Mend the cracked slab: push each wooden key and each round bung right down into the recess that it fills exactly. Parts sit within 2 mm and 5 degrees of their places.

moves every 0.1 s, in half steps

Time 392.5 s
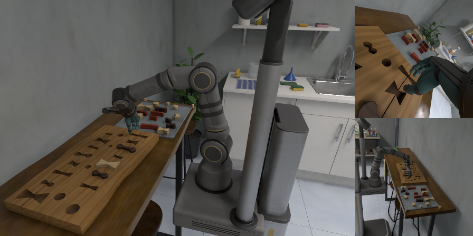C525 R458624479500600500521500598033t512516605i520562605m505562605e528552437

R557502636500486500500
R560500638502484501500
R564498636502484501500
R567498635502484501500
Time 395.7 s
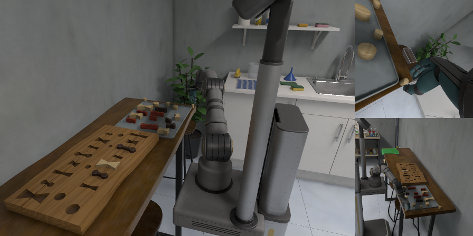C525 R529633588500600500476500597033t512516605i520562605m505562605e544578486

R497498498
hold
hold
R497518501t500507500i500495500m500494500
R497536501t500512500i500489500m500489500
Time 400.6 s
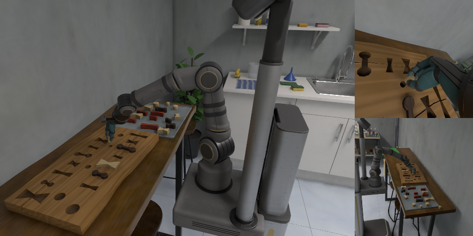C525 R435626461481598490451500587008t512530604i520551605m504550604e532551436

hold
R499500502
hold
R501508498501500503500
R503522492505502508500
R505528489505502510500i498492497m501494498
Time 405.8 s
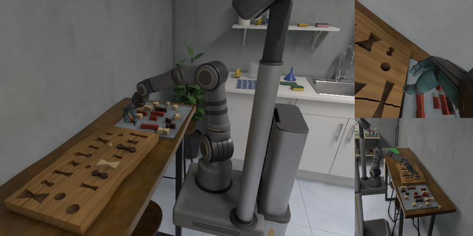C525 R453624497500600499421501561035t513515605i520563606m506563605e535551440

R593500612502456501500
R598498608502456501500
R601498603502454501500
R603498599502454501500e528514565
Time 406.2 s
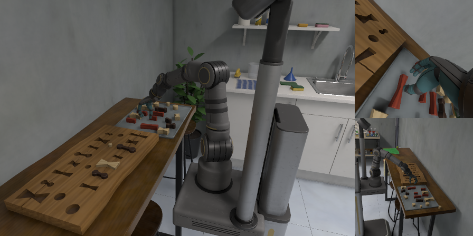C525 R469624514500600500409500541035t513515605i520563606m506563605e537552446

R607498597502454501500
R611498595502456501500
R613502591500456500500
R614506590500456500500
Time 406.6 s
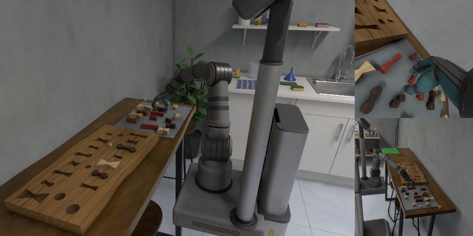C525 R486624529500600500402500518035t513515605i520563606m506563605e542556458

R614518590500456500500
R609528586500460500500
R589542569500468500500
R563548546500476500500
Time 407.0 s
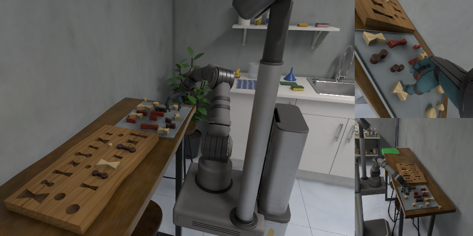C525 R503628542499600500400499496035t513515605i520563606m506563605e548564472

R536538525
hold
hold
hold
hold
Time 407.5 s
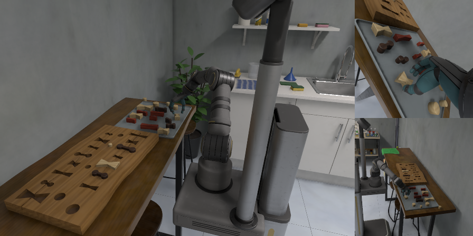C525 R506632544500600500400500492035t513515605i520563606m506563605e550568476

hold
hold
hold
R496498500
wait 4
R498520499t500507500i500494500m500494500
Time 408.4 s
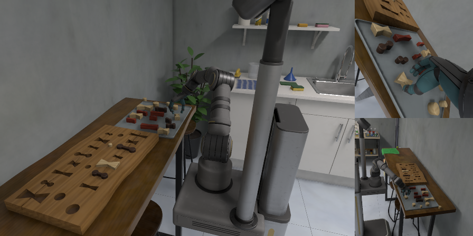C525 R506632544500600500400500492035t513515605i520563606m506563605e550568476

R497538498500502500500t500512500i500488500m500489500
R498540496t500512500i500488500m500488500
R498528496t500506498i500497499m500498499
Rt500502500i500497500m500498500
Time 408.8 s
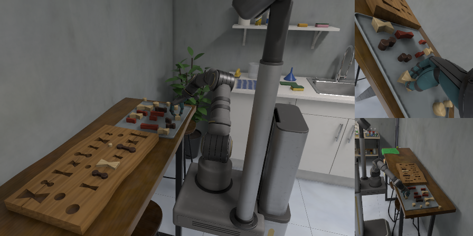C525 R506637544499600500400499493014t513526605i520552606m506553605e550569477

Rt500505498i500497499m500497499
Rt501510497i499492498m499493498
Rt502517495i499491497m499492497
Rt502516495m499492497
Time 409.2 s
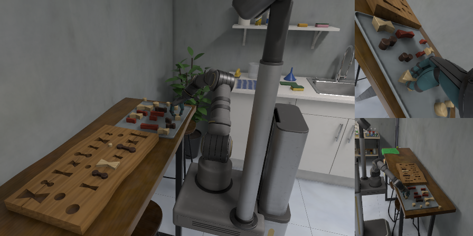C525 R506638544499600500400499493012t513527604i520551605m505552605e550569477

hold
R497498501
R496482500
R495462497
R483432485500496500500
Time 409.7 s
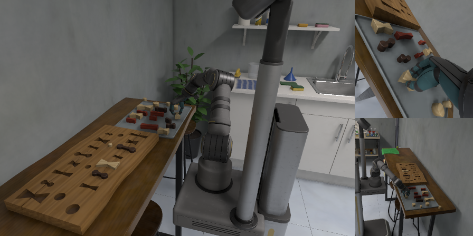C525 R505634544499600500400499493011t513527604i520551605m505552605e550568476

R471412468498492499500
R448420440498484499500
R428442415497478498500
R415468398497474498500
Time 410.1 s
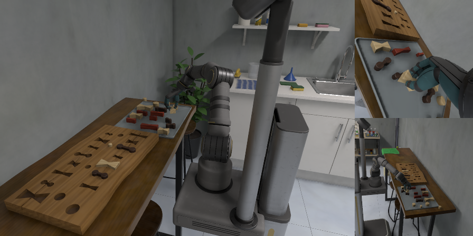C525 R497623534500600499401500484011t513527604i520551605m505552605e547563471

R410484390496472500500
R407492388496470500500
R404496389496470500500
R402500392496470500500e479488477
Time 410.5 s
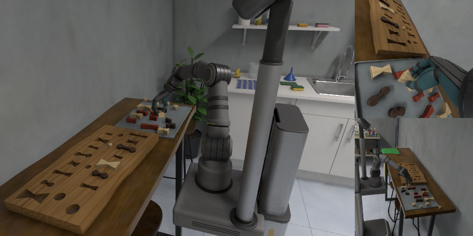C525 R485621519501600498404500471011t513527604i520551605m505552605e543558463

R402502392496470500500
R402502392497470498500
R403502390497470498500
R404500386497470498500
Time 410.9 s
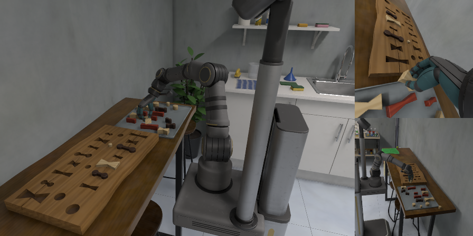C525 R467622499503600496411500454011t513527604i520551605m505552605e539557461

R405498387496470500500
R405498387496470500500
R407498388497470498500
R406498390497470498500
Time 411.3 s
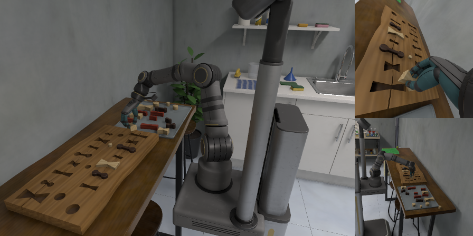C525 R453622481505600494420500439011t513527604i520551605m505552605e533558461

R406498390497470498500
R405498392497470498500
R407498393497470498500
R408498391497472498500
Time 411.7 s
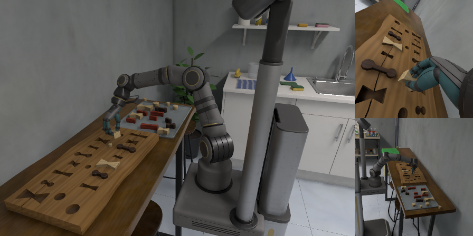C525 R438621464508600494432501427011t513527604i520551605m505551605e524562463

R408500391497472498500
R405500387497472498500
R403502388498470499500
R403506388498470499500
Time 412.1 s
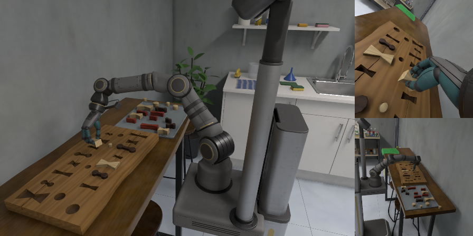C525 R423621446510599494445500417011t513527604i520551605m505551605e509569463

R406510390498472499500
R421516404498476499500
R437520423498482499500
R461518452498488499500
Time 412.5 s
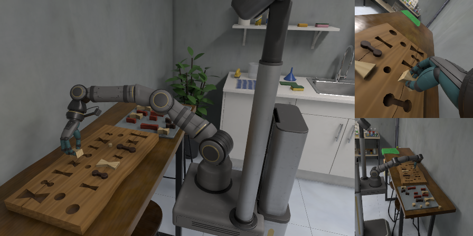C525 R411624431512599494456500410011t513527604i520551605m505551605e492582456

hold
R494504491
hold
hold
hold
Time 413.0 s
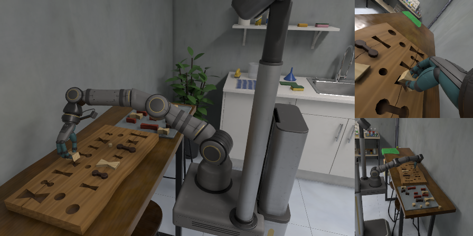C525 R409625429512599494458500409011t513527604i520551605m505551605e488586453

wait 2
R502498504
hold
R503498502
hold
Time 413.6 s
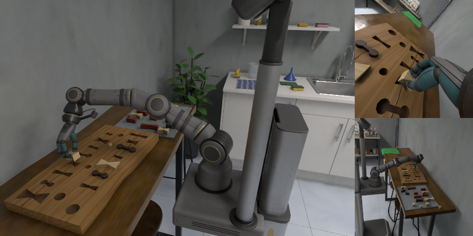C525 R409625430512599494458500409011t513527604i520551605m505551605e488586453

hold
hold
R500514500502502501500
R498528499
R498530499
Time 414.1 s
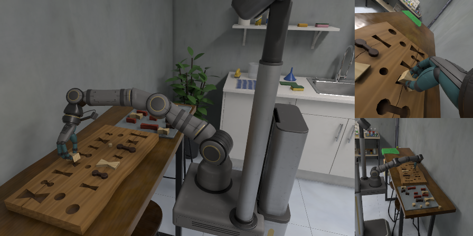C525 R409626429512599494457500410011t513527604i520551605m505551605e489585454

R498524499501500503500
R497514501501500503500
R498508499503500507500
R503506499507500516500
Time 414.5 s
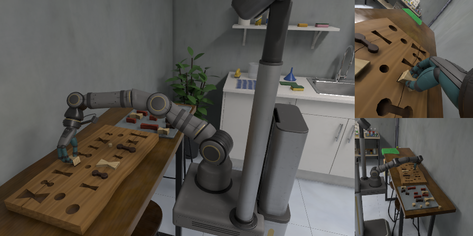C525 R409630429511599495457500410011t513527604i520551605m505551605e489585454

R506506499511500524500t501515495i498491497m500492496
R507504500511500521500
R504502500506500513500
hold
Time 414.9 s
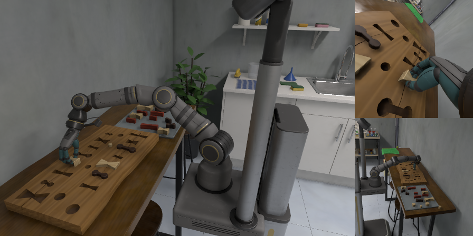C525 R409631429500600500457500410011t513527604i520550605m506551605e495579456

hold
hold
hold
R501506503t500508498i499496499m499496499
R501512503t500501500i500499500m500499500
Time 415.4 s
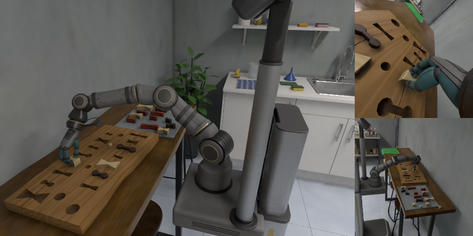C525 R409631429499600500457500410011t513527604i519550605m506551605e495578457

Rt500499500i500501500m500501500
R499504502t500498500i500502500m500502500
R498486499t500498500i500502500
R496472495498500499500t500497500i500503500m500503500
